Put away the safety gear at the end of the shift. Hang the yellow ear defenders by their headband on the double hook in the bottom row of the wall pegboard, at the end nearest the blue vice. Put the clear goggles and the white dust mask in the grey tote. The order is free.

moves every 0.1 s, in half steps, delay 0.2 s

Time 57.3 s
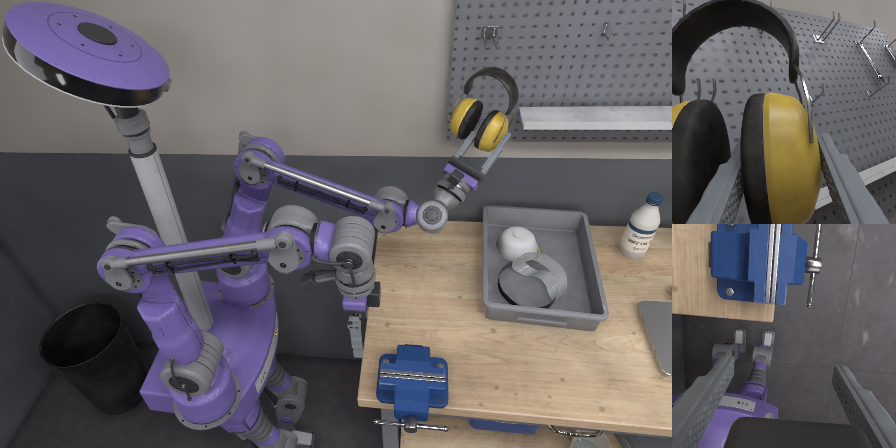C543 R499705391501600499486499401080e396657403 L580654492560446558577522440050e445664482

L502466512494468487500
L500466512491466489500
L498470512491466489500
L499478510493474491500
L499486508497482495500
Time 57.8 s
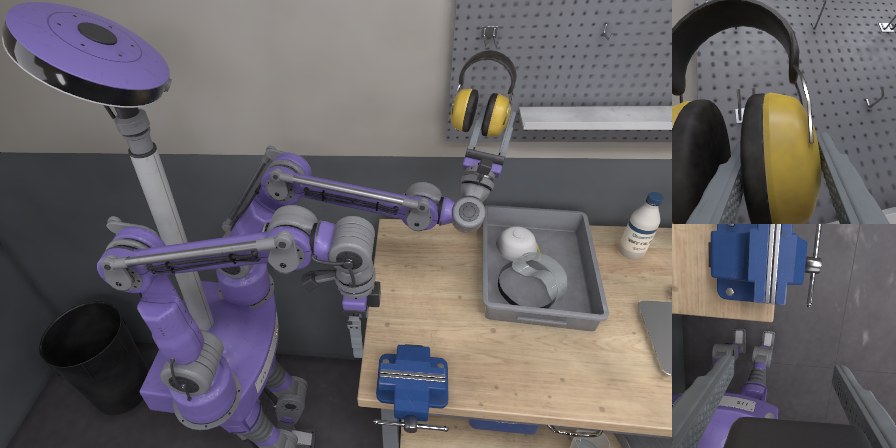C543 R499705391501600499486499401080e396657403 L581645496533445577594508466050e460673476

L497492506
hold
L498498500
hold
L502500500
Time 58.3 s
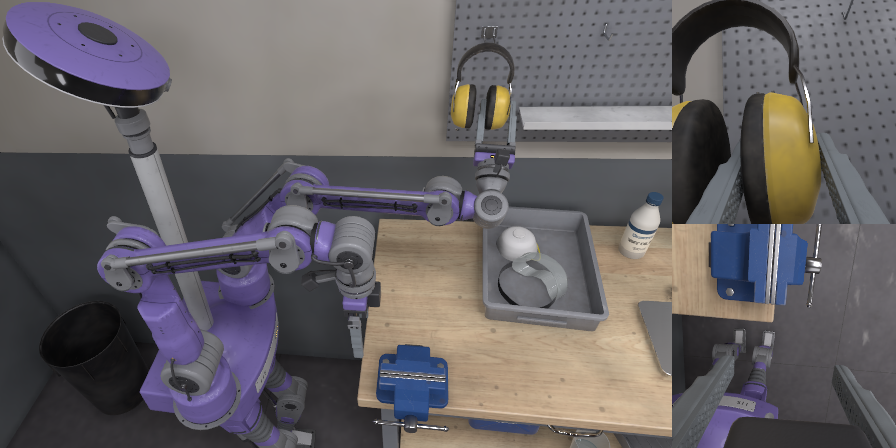C543 R499705391501600499486499401080e396657403 L580642497519446582598503480050e468680474

L503500508500500502500
L507498519
L513500534
L518504547498502502500
L522506558
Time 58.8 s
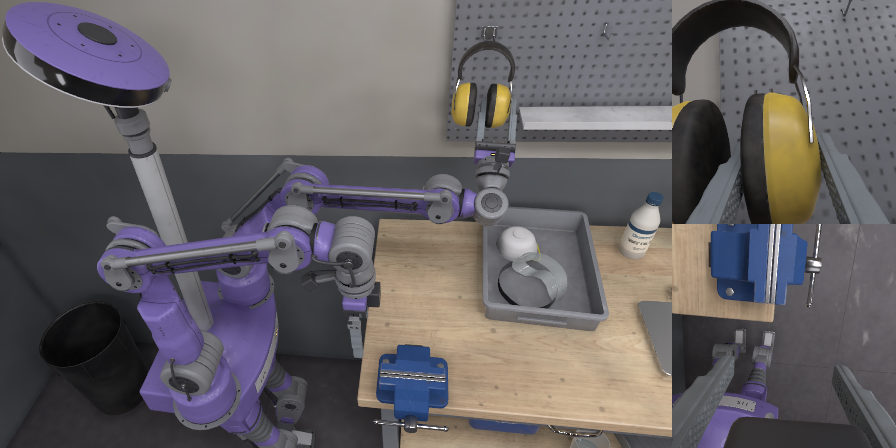C543 R499705391501600499486499401080e396657403 L581642500519447582598503479050e468680475

L522504562498502502500
L518504561498502502500
L512504556498500502500
L509502554498500502500
L509500552
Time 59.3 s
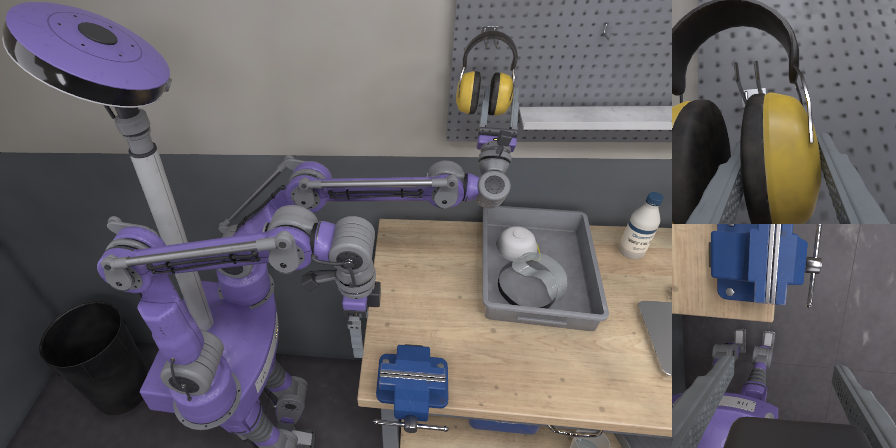C543 R499705391501600499486499401080e396657403 L586643516521449583597504478050e470681480

L509500552
L509502548
L506502541
L506502531
L503504523
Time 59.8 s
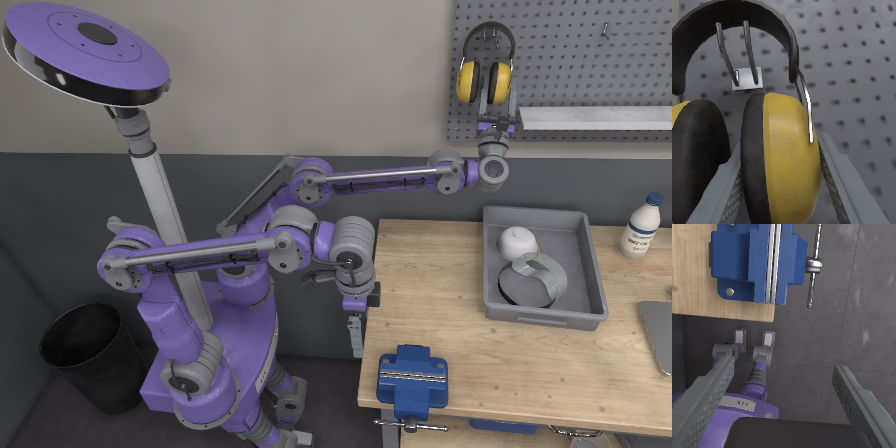C543 R499705391501600499486499401080e396657403 L589644529521450584597504478050e471682484

L502508514
L501514508
L499518506
L499520506
L499520506
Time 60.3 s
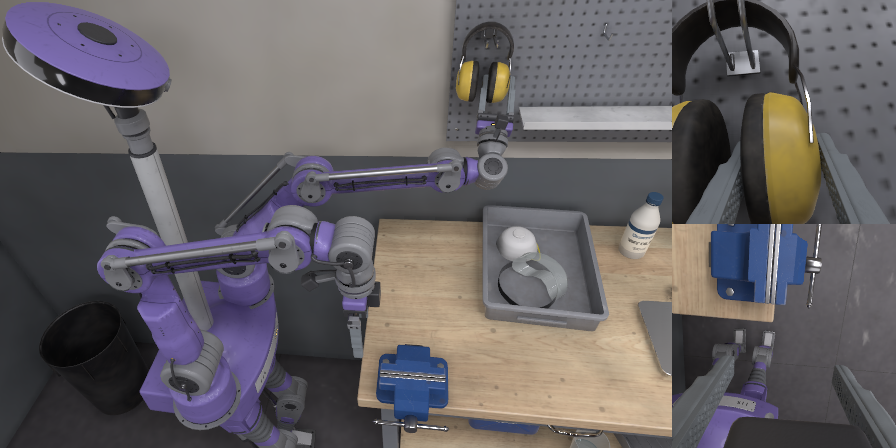C543 R499705391501600499486499401080e396657403 L589647534521449584597504478050e472682486

L501518506
L501516504
L501514504
L501512504
L501508504
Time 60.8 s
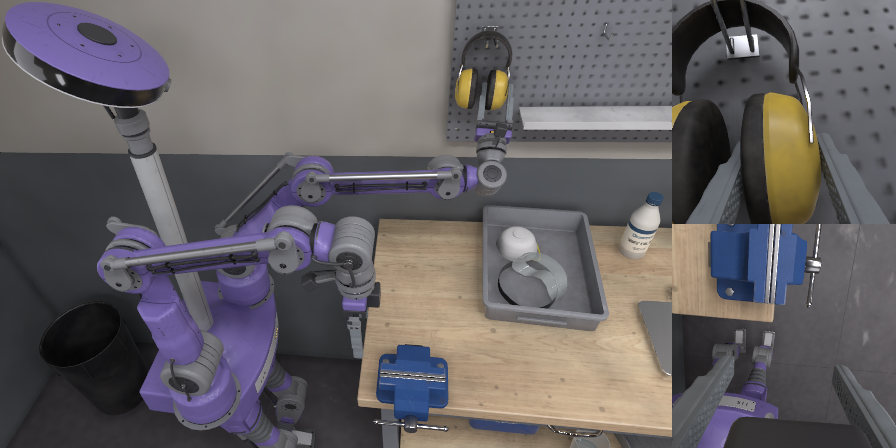C543 R499705391501600499486499401080e396657403 L589652534520449584598504479050e472682486

L501504504
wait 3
L501504504
L502506502
L502508502
L502508502
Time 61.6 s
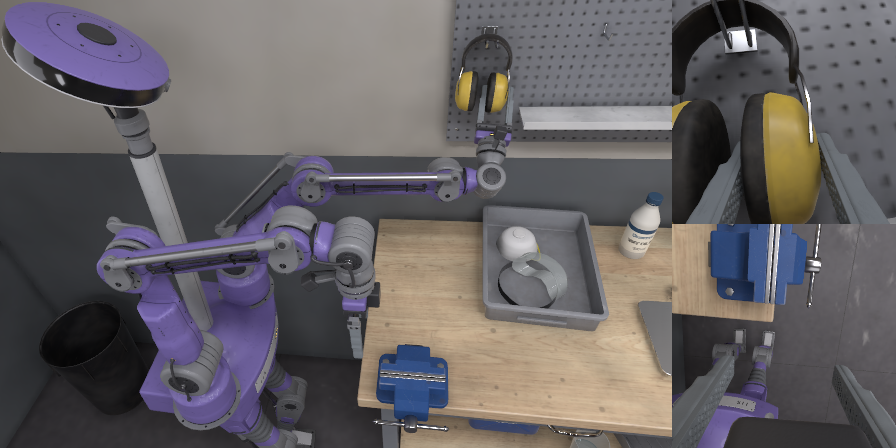C543 R499705391501600499486499401080e396657403 L590653534521449584598505478050e472682486

L499508504
L499508504
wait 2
L500508502499500496514
L502508502
hold
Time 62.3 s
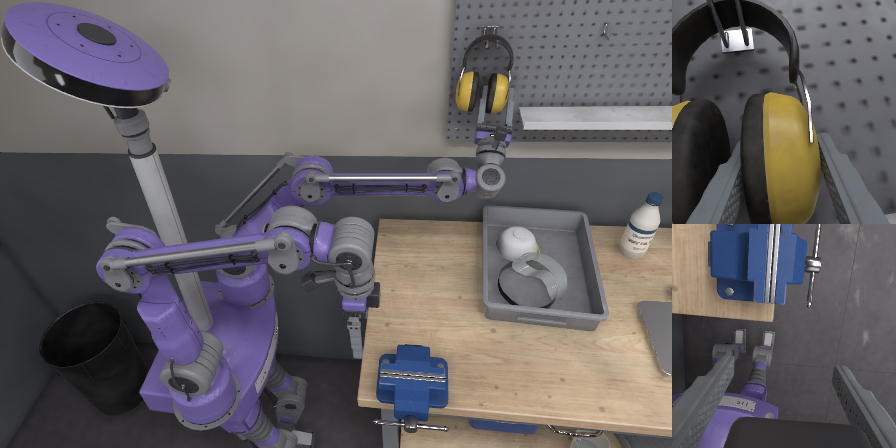C543 R499705391501600499486499401080e396657403 L590654534522449583597506478050e472682487

L502498500
hold
hold
hold
L499502496
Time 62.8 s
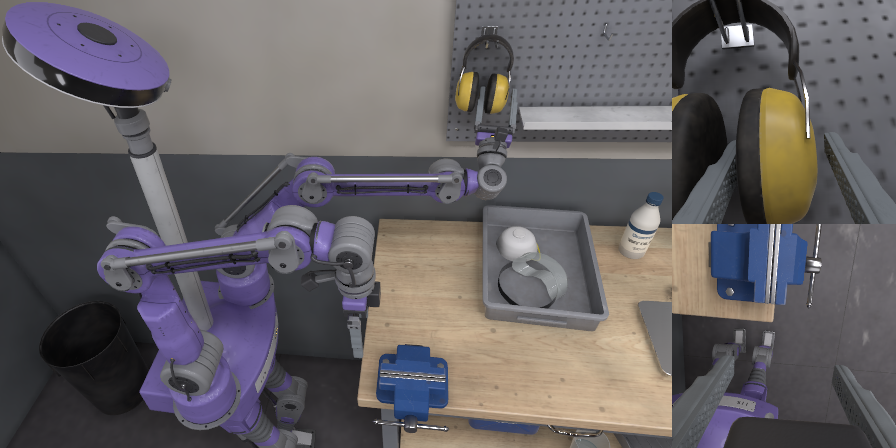C543 R499705391501600499486499401080e396657403 L590654534521449584598504478064e473683486

L497506492
L496510483
L495514475
L493518467
L489522462
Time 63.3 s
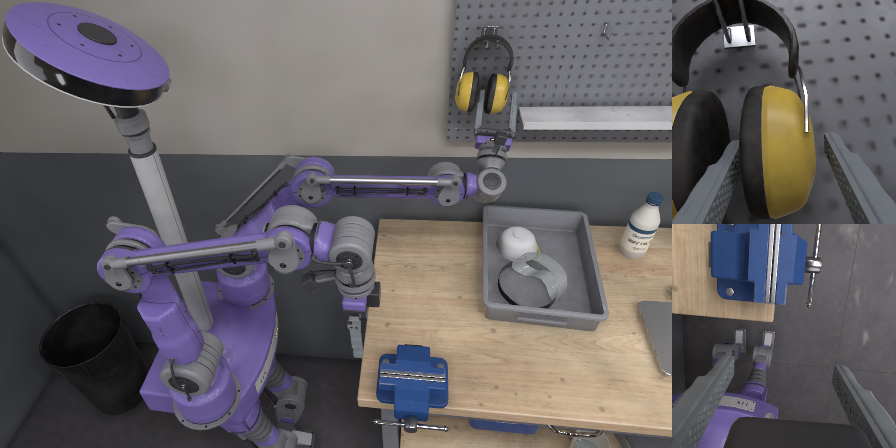C543 R499705391501600499486499401080e396657403 L590656532521449584598504478064e472683486

L487528462
L489530460
L488526458
L487518452502500498506
L482504443504500499500
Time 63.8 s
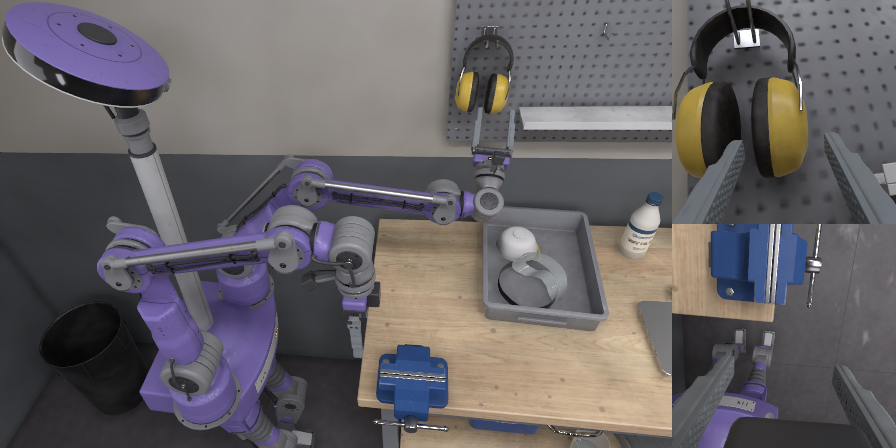C543 R499705391501600499486499401080e396657403 L587663521521449584597504478064e471682482

L477494436506500499511
L472484427508500499500
L467476421508500499503
L466472425508500499500
L469472431508500499500
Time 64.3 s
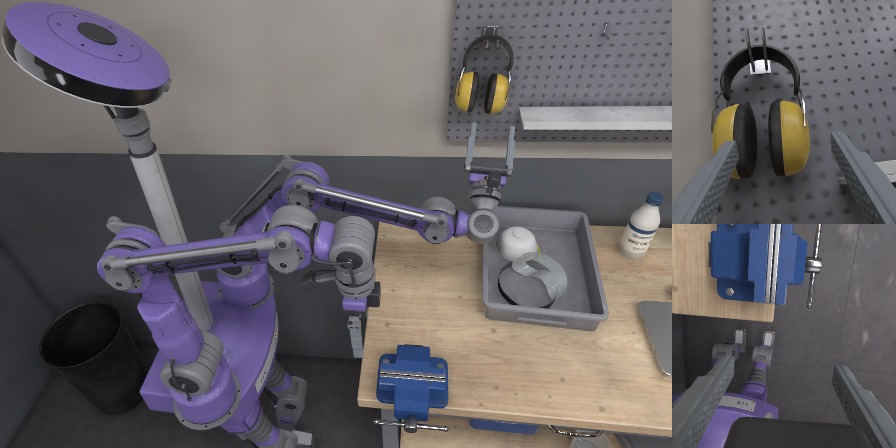C543 R499705391501600499486499401080e396657403 L581662504521445581597505478078e468680477

L477478450
L486484468502500498500
L494492485
hold
hold
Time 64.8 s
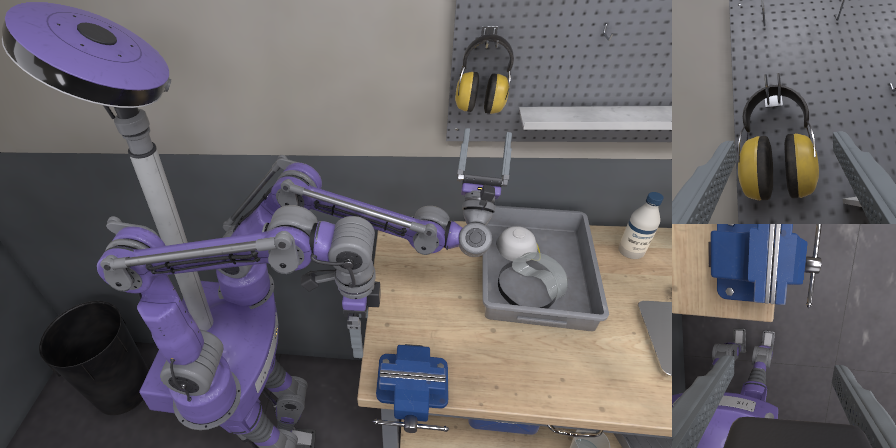C543 R499705391501600499486499401080e396657403 L574656490521441578597505478078e464677473

hold
hold
hold
hold
hold
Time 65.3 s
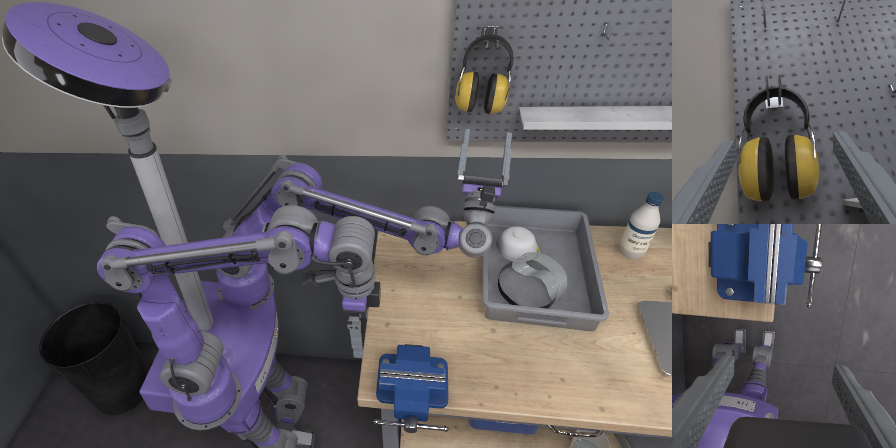C543 R499705391501600499486499401080e396657403 L574656490520441578597505478078e464677473

hold
hold
hold
hold
hold
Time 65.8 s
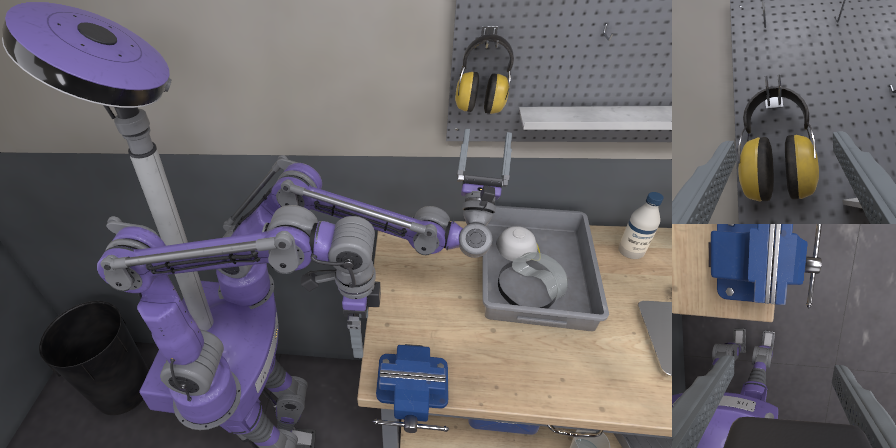C543 R499705391501600499486499401080e396657403 L574656490520441578597505478078e464677473

done
